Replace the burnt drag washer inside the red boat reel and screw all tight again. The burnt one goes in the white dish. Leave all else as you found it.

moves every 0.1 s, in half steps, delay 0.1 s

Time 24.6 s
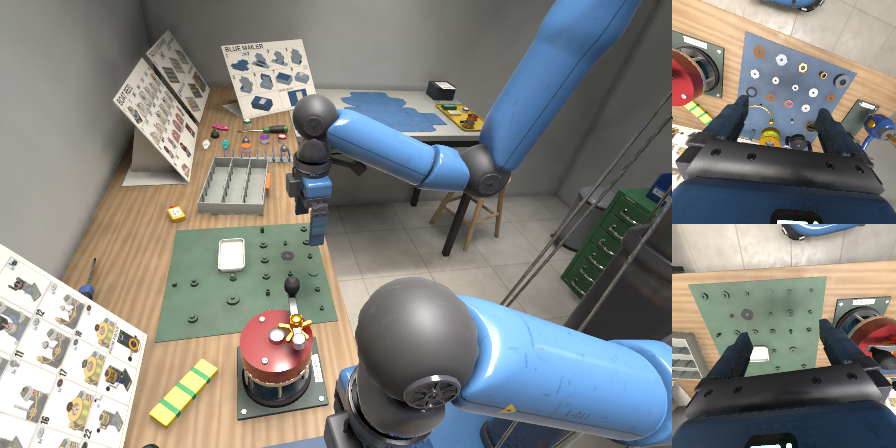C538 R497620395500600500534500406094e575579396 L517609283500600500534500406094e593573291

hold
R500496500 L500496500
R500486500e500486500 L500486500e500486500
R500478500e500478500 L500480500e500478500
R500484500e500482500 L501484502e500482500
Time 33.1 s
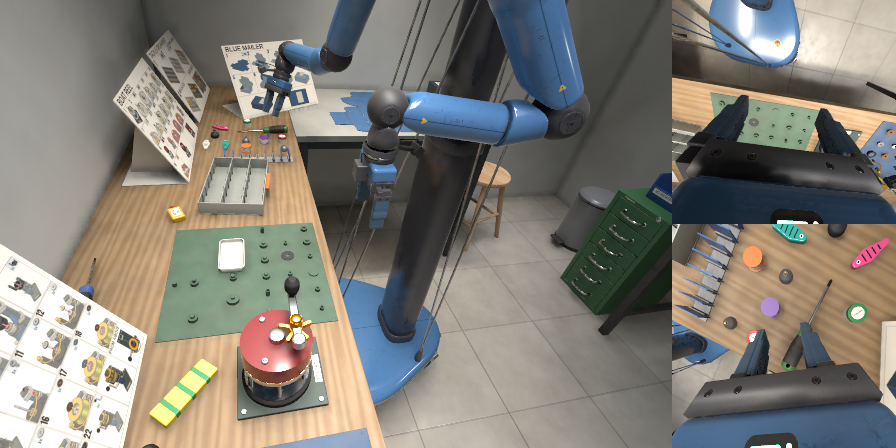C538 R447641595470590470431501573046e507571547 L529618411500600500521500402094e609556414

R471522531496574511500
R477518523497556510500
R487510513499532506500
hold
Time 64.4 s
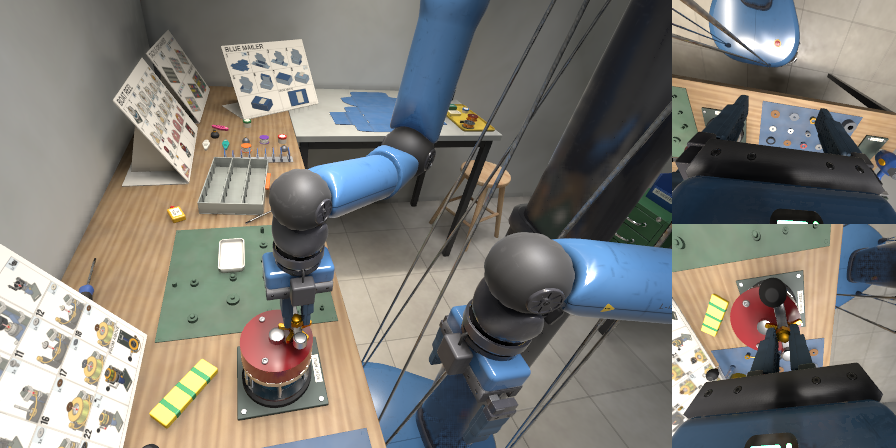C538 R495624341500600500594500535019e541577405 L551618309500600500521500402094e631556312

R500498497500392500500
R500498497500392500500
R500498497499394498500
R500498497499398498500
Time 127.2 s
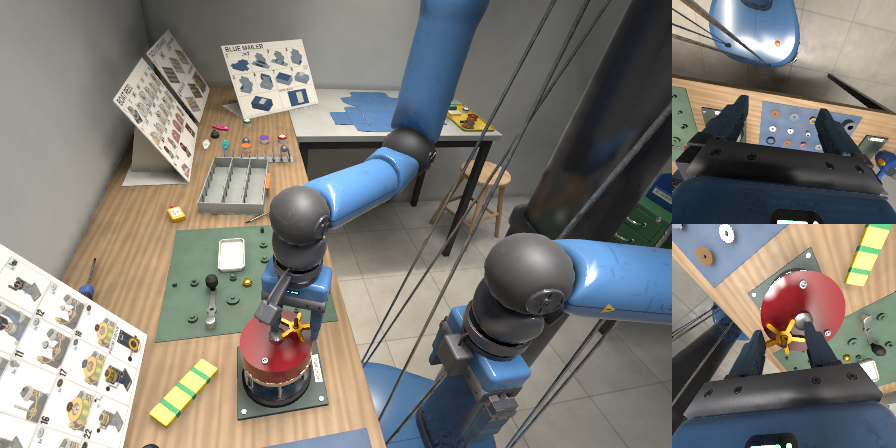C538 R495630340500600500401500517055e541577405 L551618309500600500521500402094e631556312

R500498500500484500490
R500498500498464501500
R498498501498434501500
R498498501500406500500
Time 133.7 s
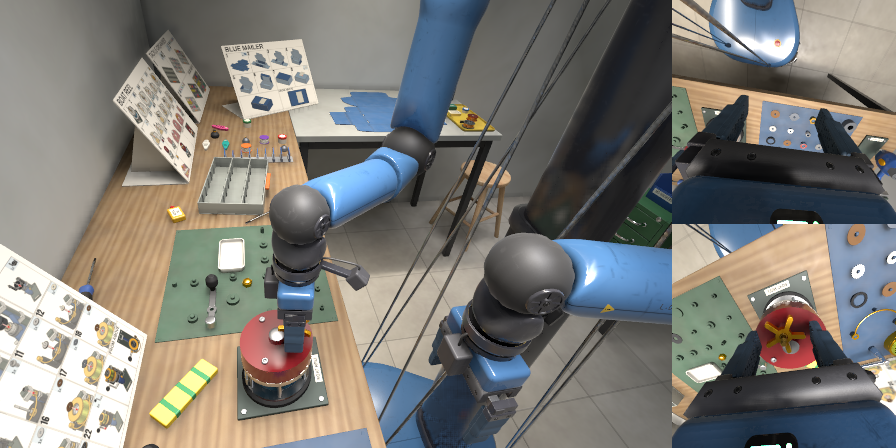C538 R495629341500600500493500400069e541577405 L551618309500600500521500402094e631556312

R500498500498608501500
R500500500498608501500
R501500502499608498500
R500500500499608498500
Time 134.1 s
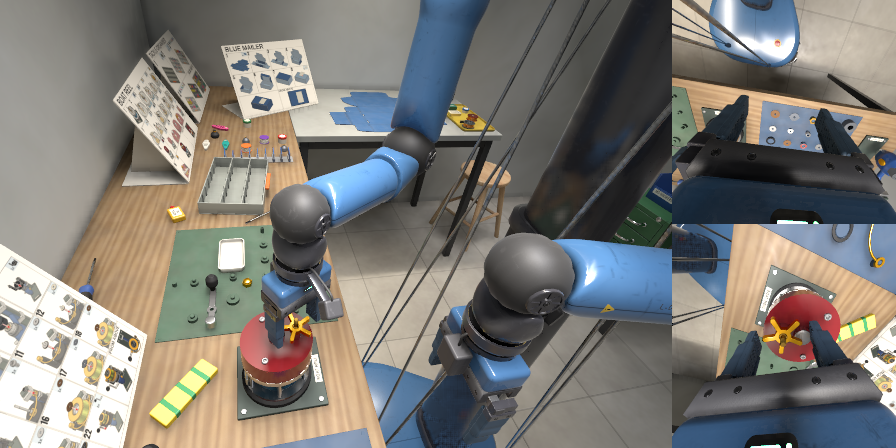C538 R495629341500600500421500438069e542577406 L551618309500600500521500402094e631556312

R500500500500608500500
R500500500500592500500
R500500500500564500500
R500500500500534500500
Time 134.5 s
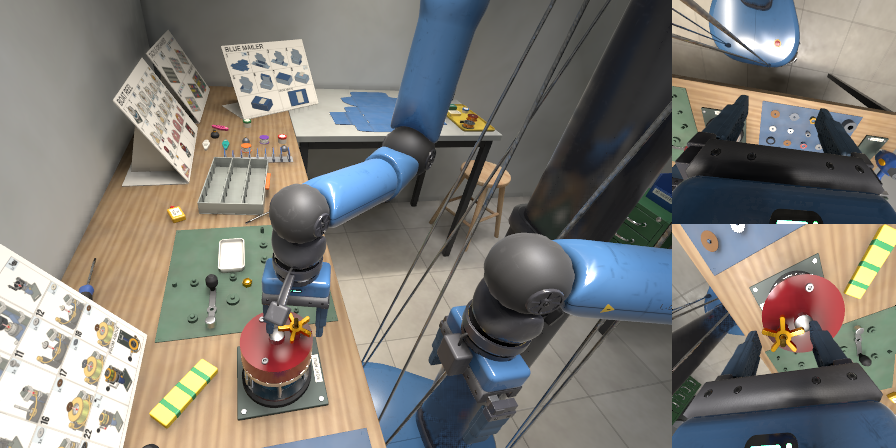C538 R495629341500600500401500511069e542577406 L551618309500600500521500402094e631556312

R500498500500512500500
hold
R500500500
R500500500500500500460
R500500500500500500460
R500500500500500500460
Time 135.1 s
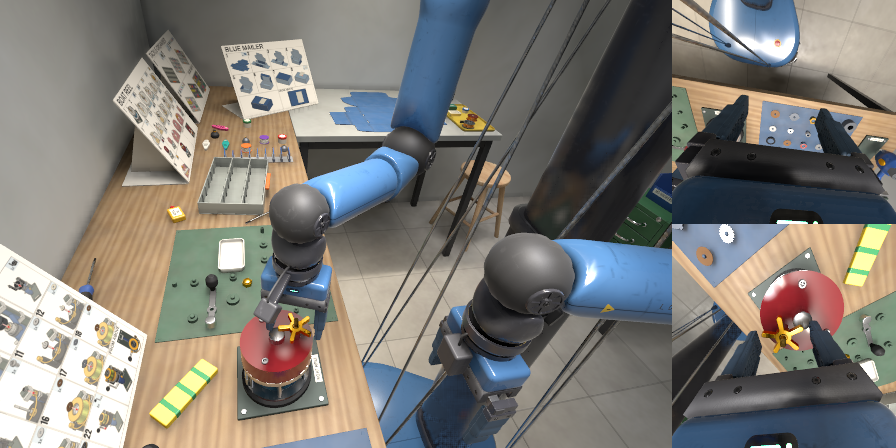C538 R495629341500600500401500517069e542577406 L551618309500600500521500402094e631556312

hold
R500500500500500500460
R498500501500500500490
R498500501501492502490
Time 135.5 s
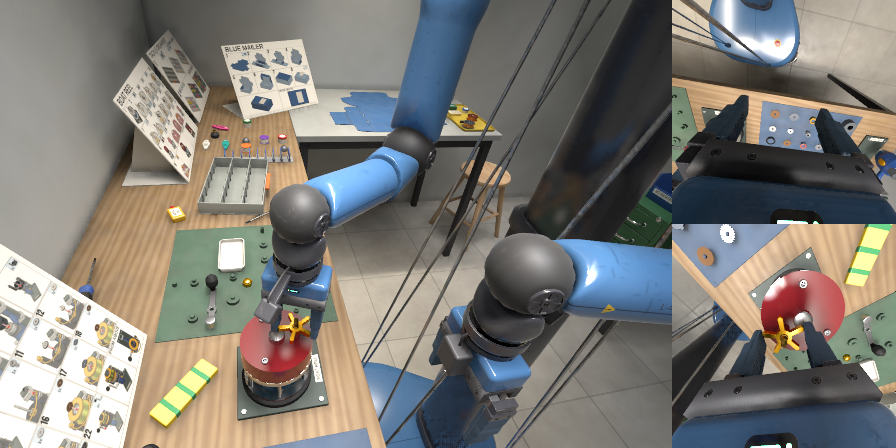C538 R495629340501600500401501517055e541577406 L551618309500600500521500402094e631556312

R498500501501476502490
R498500501500450500500
R498500501500418500500
R498500501500398500500
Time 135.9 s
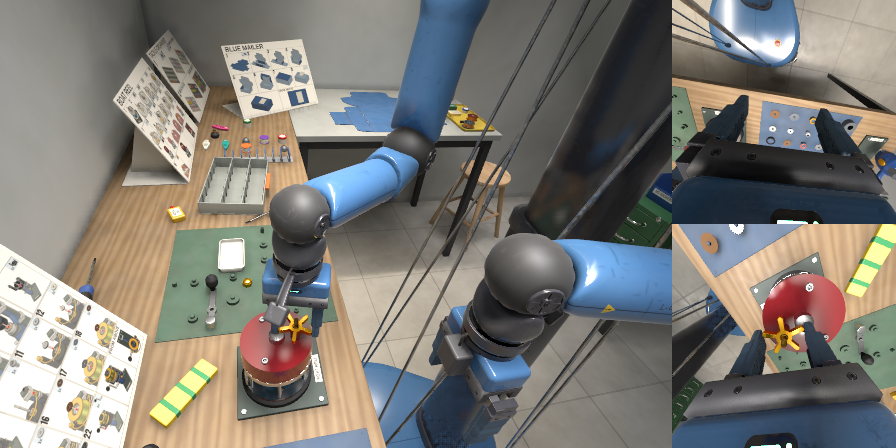C538 R495629340501600500400501497055e541577405 L551618309500600500521500402094e631556312

R498500501498392501500
R498500501498392501500
R498500501501390502500
R497498500500390503500
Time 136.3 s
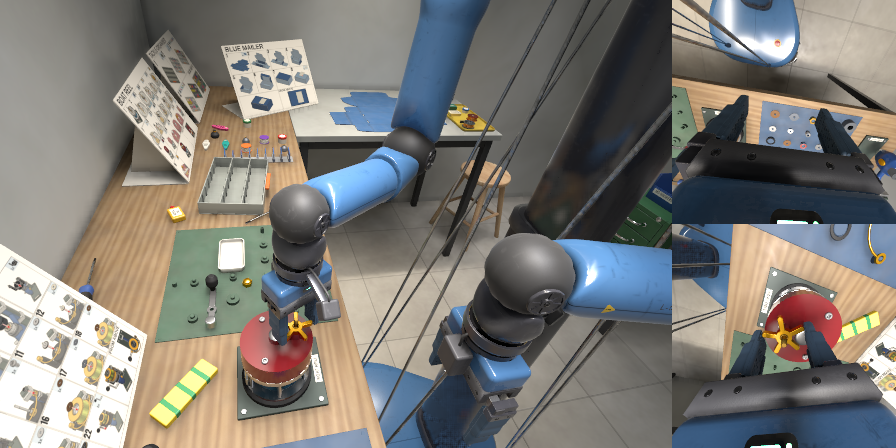C538 R496629341501600500432500426055e541577406 L551618309500600500521500402094e631556312

R497498500498392501500
R497500500498392501500
R497500500498392501500
R497500500498390501500
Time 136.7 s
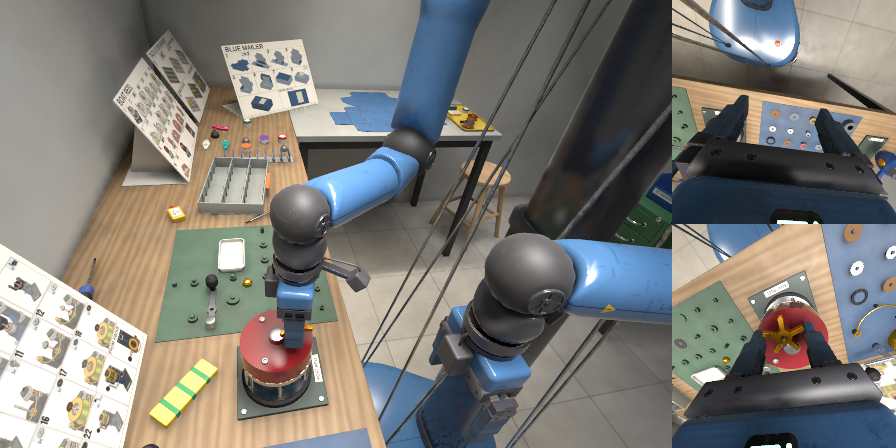C538 R496629341500600500518500402055e541577405 L551618309500600500521500402094e631556312

R497500500498390501500
R497500500498392501500
R497500500500392500500
R497500500500392500500
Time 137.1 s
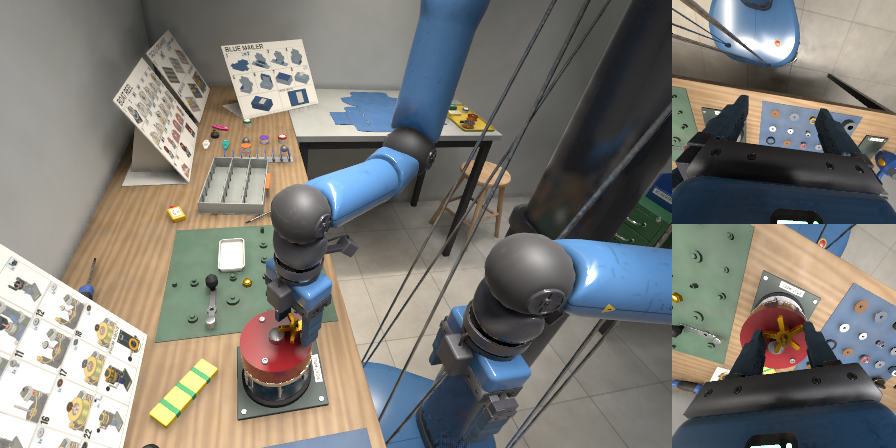C538 R496629341500600500579500439055e542577406 L551618309500600500521500402094e631556312

R497500500500390500500
R499500498500390500500
R499500498499392498500
R499500498499392498500
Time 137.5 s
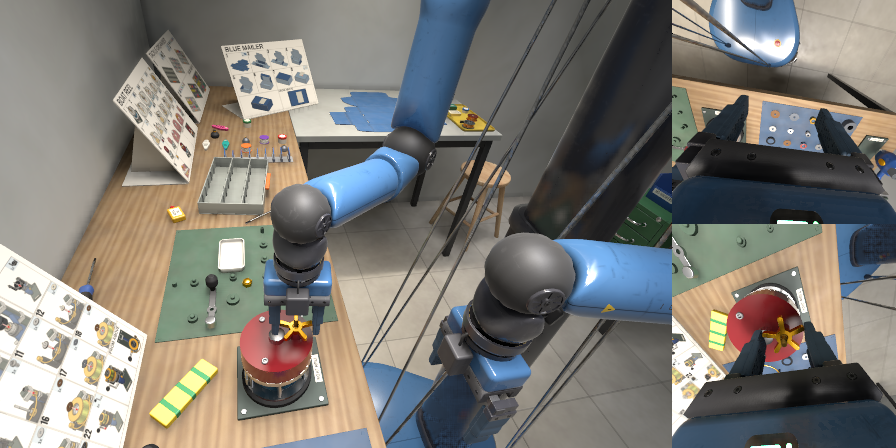C538 R495629341500600500599500517055e542577406 L551618309500600500521500402094e631556312

R499500498500392500500
R499500498500390500500
R499500498500392500500
R499500498500392500500
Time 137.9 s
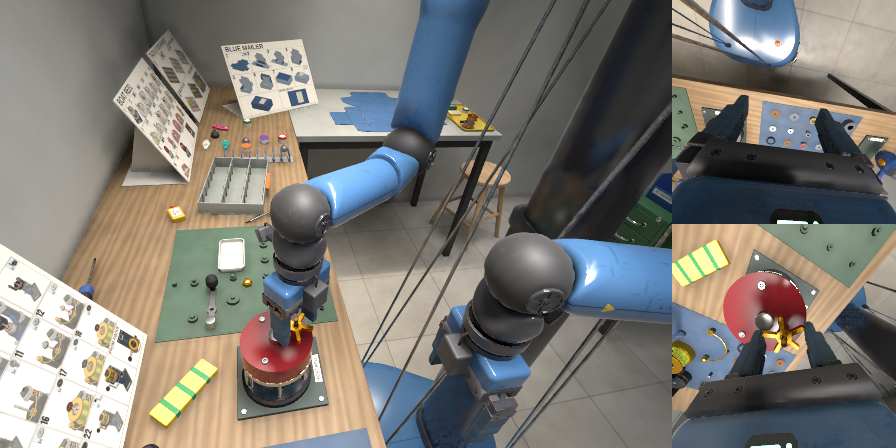C538 R495629341500600500554500584055e542577406 L551618309500600500521500402094e631556312

R500500500500392500500
R500500500500392500500
R500500500500390500500
R500500500500408500500
